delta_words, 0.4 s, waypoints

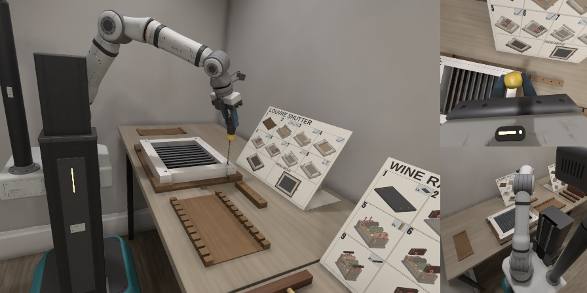R 64 218 934, 33 90 28, 68 -1 -74, 33. Base. Camera 445, 3 32 95, 100 -9 0

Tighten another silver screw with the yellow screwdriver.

R right 1 down 5 cw 4 close 32 B500500500
